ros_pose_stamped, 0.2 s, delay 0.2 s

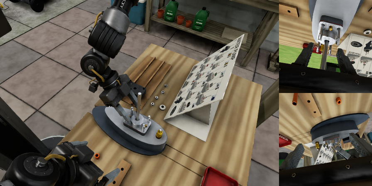R 468 -9 992, 17 56 -81, -96 29 0, 110. L 489 188 956, 61 -11 -78, 17 99 0, 56. Base. Camera 602 -128 1468, -18 61 -77, 94 34 5
right_pose: {position: {x: 0.4684, y: -0.0087, z: 0.9920}, orientation: {x: -0.565, y: 0.765, z: 0.185, w: 0.249}}
right_gripper: {position: 0.1099}
left_pose: {position: {x: 0.4891, y: 0.1881, z: 0.9557}, orientation: {x: 0.081, y: 0.940, z: -0.029, w: 0.329}}
left_gripper: {position: 0.0562}
base: {forward: 0.0000, left: 0.0000, turn_left: 0.000}

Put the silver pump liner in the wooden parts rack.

right_pose: {position: {x: 0.4684, y: -0.0085, z: 0.9921}, orientation: {x: -0.565, y: 0.765, z: 0.185, w: 0.249}}
left_pose: {position: {x: 0.5015, y: 0.1879, z: 0.9351}, orientation: {x: 0.081, y: 0.940, z: -0.029, w: 0.329}}
